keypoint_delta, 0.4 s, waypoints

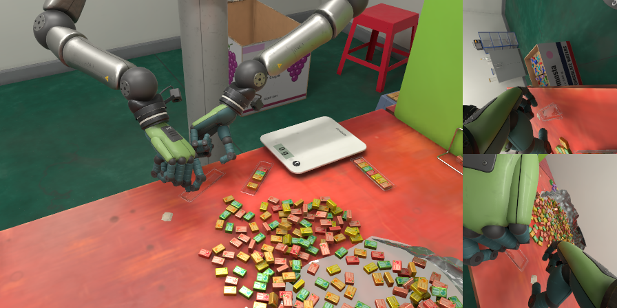R -121 577 639, -15 94 -30, 86 -3 -52, 30, tips 16 16 107, 16 78 108, 6 43 74, -10 40 66, -22 39 59. L -53 584 718, 0 61 -79, 94 -28 -21, 30, tips 15 -16 107, 16 -78 108, 6 -43 74, -10 -41 66, -21 -39 59. Camera 623, -1 61 79, 100 1 0

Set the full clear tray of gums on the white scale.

R485466494512504493528502506t500499500i500500499m500500500r500500500l501500500 L484492497575464512589480484t500501500i500500500m500500499r500501499l500500500
